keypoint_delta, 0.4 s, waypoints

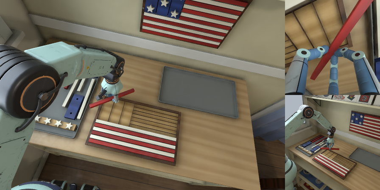R -74 740 372, -4 100 -5, -47 2 88, 10, tips 0 -18 146, 6 9 142, -6 9 142. Base. Camera 1647, 9 88 46, 99 -10 0

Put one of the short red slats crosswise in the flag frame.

R646500479481499506507500493t500515492i491490493m509490493 B500500500
